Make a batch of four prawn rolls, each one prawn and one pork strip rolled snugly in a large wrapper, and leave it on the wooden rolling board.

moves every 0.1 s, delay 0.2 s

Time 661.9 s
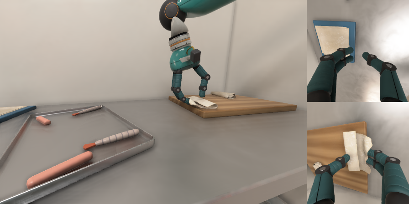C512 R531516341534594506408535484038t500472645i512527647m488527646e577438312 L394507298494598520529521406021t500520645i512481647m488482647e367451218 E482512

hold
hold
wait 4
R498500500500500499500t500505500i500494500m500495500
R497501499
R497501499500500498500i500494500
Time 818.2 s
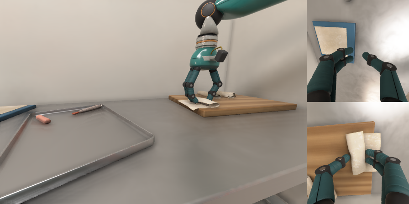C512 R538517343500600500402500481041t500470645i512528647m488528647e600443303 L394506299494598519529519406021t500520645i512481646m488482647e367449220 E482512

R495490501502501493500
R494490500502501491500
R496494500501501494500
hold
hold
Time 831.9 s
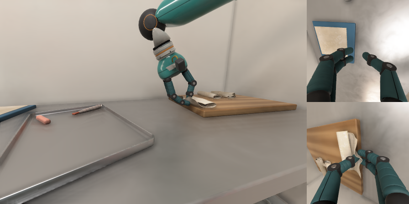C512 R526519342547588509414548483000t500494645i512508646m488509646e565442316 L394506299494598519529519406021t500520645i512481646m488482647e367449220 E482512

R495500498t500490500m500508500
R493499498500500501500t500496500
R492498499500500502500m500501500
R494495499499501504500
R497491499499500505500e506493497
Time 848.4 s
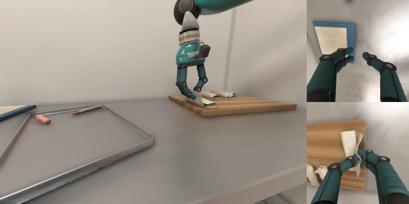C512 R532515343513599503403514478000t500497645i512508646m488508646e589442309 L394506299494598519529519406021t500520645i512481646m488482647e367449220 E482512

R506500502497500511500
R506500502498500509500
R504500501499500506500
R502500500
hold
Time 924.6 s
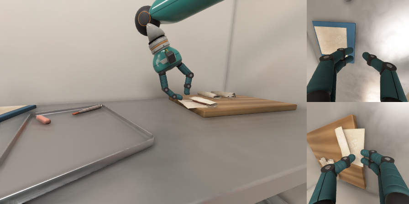C512 R523516345550587504414550493016t500483645i512516647m488516647e560443317 L395506299494598519529519406021t500520645i512481646m488482647e367449220 E482512

R499505500500500499500
hold
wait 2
R500501500
R499503500
R498504500
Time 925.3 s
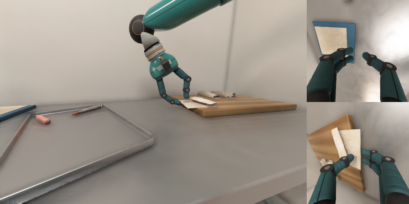C512 R522518345553585504415553494018t500482646i512517647m488517647e557444317 L395506299494598519529519406021t500520645i512481646m488482647e367449220 E482512

R499504500
R500504500
R501505500
R502504500
R504503500
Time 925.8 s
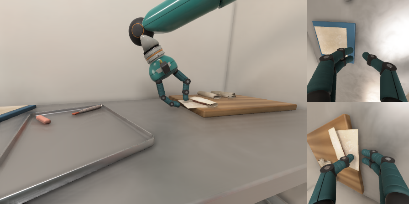C512 R522520345553585504415553494018t500482646i512517647m488517647e557446318 L395506299494598519529519406021t500520645i512481646m488482647e367449220 E482512

R505502501
R504501501
R504500501
R505500501
R505500501
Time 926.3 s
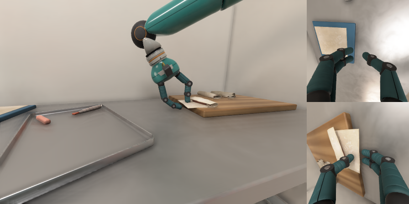C512 R524521345553585504415553494018t500482646i512517647m488517647e559446318 L395506299494598519529519406021t500520645i512481646m488482647e367449220 E482512

R504498501
R503497500
R502497500500500501500
R501497500500500502500
R500497500500500502500
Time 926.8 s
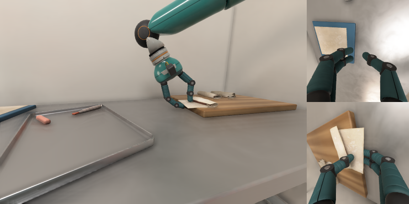C512 R526521346552585504415553494018t500482646i512517647m488517647e561445317 L394506299494598519529519406021t500520645i512481646m488482647e367449220 E482512

R500498500500500502500e502495498
hold
hold
hold
hold
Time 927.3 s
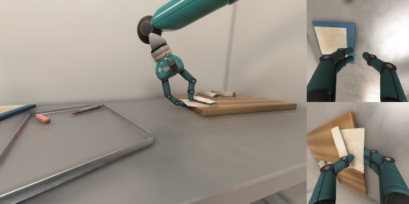C511 R526515350550587504414550494018t500482646i512517647m488517647e562439321 L395502302494598519529519406021t500520645i512481646m488482647e368445223 E482512

Rt500504500i500495500m500496500
R499500501t500505500m500495500
Rt500505500i500494500m500495500
R500500500t500505500i500494500m500495500
Rt500505500i500494500m500495500
Rt500505500i500494500m500495500
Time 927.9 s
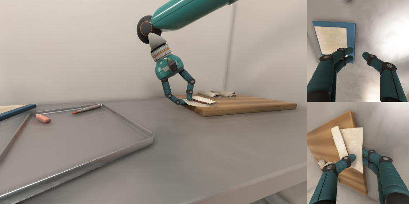C511 R526515350550587504414550494007t500487646i512511647m488512647e562439321 L395502302494598519529519406021t500520645i512481646m488482647e368445223 E482512

Rt500505500i500494500m500495500
Rt500505500i500494500m500499500
Rt500505500i500494500
R500500500t500506499i500495499
Rt500504498m500496499
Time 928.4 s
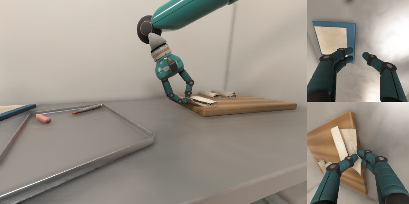C511 R526515350550587504414550494000t500493646i512505648m488509647e562439321 L395502302494598519529519406021t500520645i512481646m488482647e368445223 E482512

R500500500t500506497i500493497m500493498
Ri500494497m500494498
Ri500494497
Rt500505498
hold
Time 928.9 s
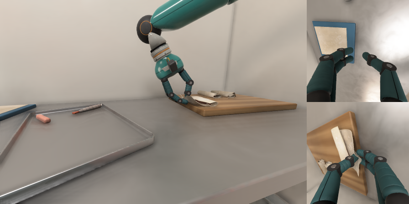C511 R526515350550587504414550494000t500494646i512505648m488507647e562439321 L395502302494598519529519406021t500520645i512481646m488482647e368445223 E482512

hold
R501499500
R501498499500500501500
R502497499499500502500
R502495500499501503500
R502494501500501504500
R503494501500500506500
R503495501500499508500
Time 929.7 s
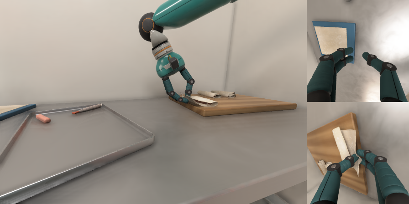C511 R526514350547588503412547493000t500494646i512505648m488508647e564439321 L395502302494598519529519406021t500520645i512481646m488482647e368445223 E482512

R503495501499499509500
R504496501499499509500
R505497501499500510500
R505497501499499510500
R505497501499499510500
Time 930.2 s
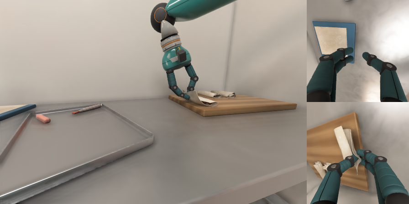C511 R528511350532595503406532492000t500494646i512505648m488506647e576438318 L395502302494598519529519406021t500520645i512481646m488482647e368445223 E482512

R505497501499499511500
R506498500499499511500
R506499500499499510500
R506499501499500510500
R505499501499500508500
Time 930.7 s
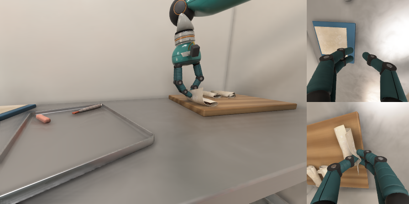C511 R531509351512599501401513490000t500494646i512505648m488506647e589439314 L395502302494598519529519406021t500520645i512481646m488482647e368445223 E482512

R503499501499499506500
hold
hold
hold
hold
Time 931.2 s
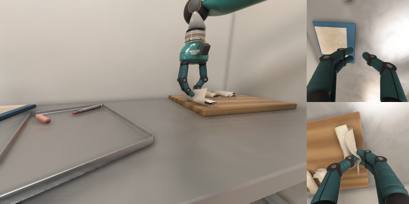C511 R532509351501600500401501489000t500494646i512505648m488506647e594440312 L395502302494598519529519406021t500520645i512481646m488482647e368445223 E482512

hold
R501500500500500501500e502497498
R503499500500500503500
R504498500500500505500
R504498501499499507500
R505498501499499507500
